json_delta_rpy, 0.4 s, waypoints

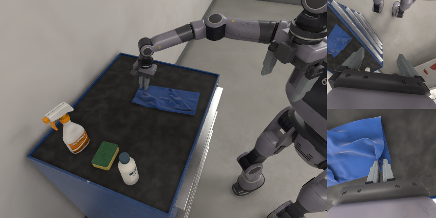R 559 -542 891, 14 -2 -99, 75 -65 12, 14. L 338 -49 1228, 0 0 -100, 0 100 0, 94. Camera 756 214 1595, -24 -62 -75, -92 39 -3

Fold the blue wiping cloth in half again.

{"right": {"position": {"x": 0.0, "y": 0.0, "z": 50.0}, "rotation": {"roll": 0.3, "pitch": 0.1, "yaw": -0.4}, "grip": 0.29}}
